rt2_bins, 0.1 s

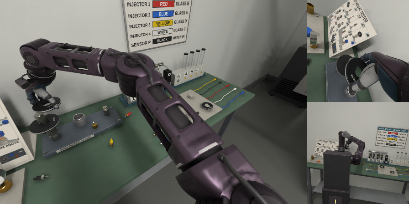R 630 23 208, -7 -5 -100, 78 61 -9, 77, tips 12 5 105, 18 93 101, 4 95 102, -11 91 101, -24 89 85. Base. Head -39 39. Camera 120 -55 506, 61 -49 -63, -62 -78 0

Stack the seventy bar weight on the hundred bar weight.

0 131 136 123 128 128 130 59 128 128 128 128 128 128 128 128 128 128 128 128 128 128 128 128 128 128 128 128
